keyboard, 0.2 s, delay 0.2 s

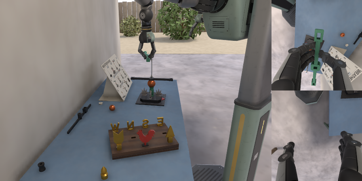R 487 176 1610, 0 100 0, -99 0 16, 126, tips 0 -75 145, 23 74 147, 0 74 147, -23 74 147. L 64 255 1210, 3 100 5, -100 3 -4, 6, tips 0 13 144, 23 -10 146, 0 -11 146, -23 -11 147. Base. Camera 609, -1 36 93, 100 2 0

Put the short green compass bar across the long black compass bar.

L> d9 f5 w29 e4 x6
